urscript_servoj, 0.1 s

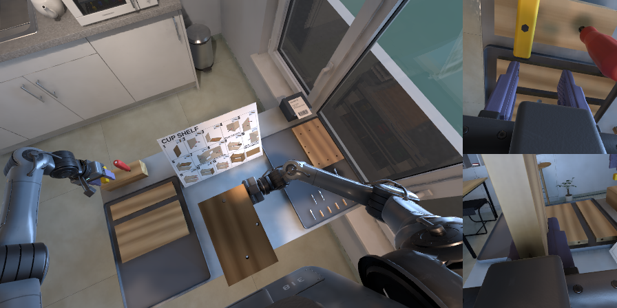R joints 4 37 -46 83 -48 42 -4, 281 -45 207, 0 100 0, 100 0 2, 20. L joints 53 30 -51 37 -74 -30 82, 567 379 172, -2 -2 -100, 1 -100 2, 47. Torso joints 658. Base. Camera 209 -21 964, 30 -13 -94, -40 -92 0
servoj([0.0632, 0.6393, -0.7985, 1.4440, -0.8454, 0.7312, -0.0697]) # right
rq_move(200) # right
servoj([0.9311, 0.5317, -0.8948, 0.6442, -1.2947, -0.5300, 1.4272]) # left
rq_move(127) # left
set_torso([0.658])
set_base([0.000, 0.000, 0.0000])

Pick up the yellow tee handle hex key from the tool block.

servoj([0.0309, 0.6606, -0.7884, 1.4720, -0.8369, 0.7308, -0.0694]) # right
rq_move(254) # right
servoj([0.9326, 0.5305, -0.8954, 0.6416, -1.2939, -0.5302, 1.4259]) # left
set_base([0.011, 0.006, -0.0015])
